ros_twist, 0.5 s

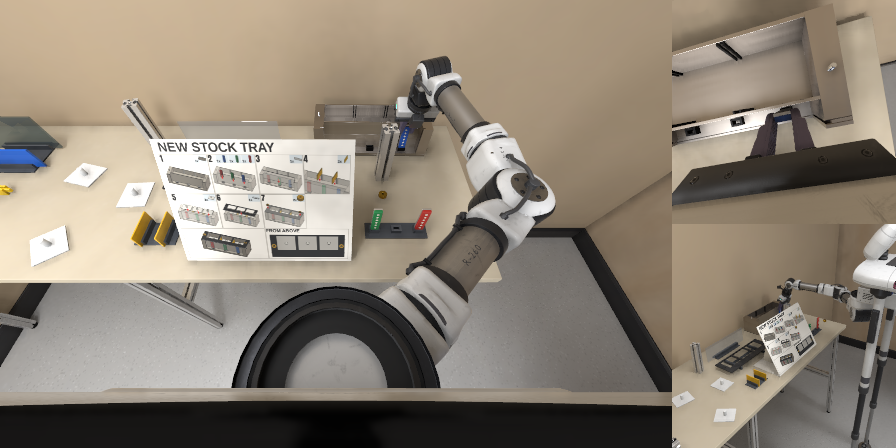R 924 -221 97, 38 0 -93, -1 -100 0, 21. Base. Head 0 57. Camera 240 0 614, 54 0 -84, 0 -100 0

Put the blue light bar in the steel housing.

twist: {linear: {x: 0.000, y: 0.000, z: -0.006}, angular: {x: 0.00, y: 0.00, z: 0.00}}
gripper: {position: 0.035}
cmd_vel: {linear: {x: 0.000, y: 0.000}, angular: {z: 0.000}}
head: {pan: 0.00, tilt: 0.00}
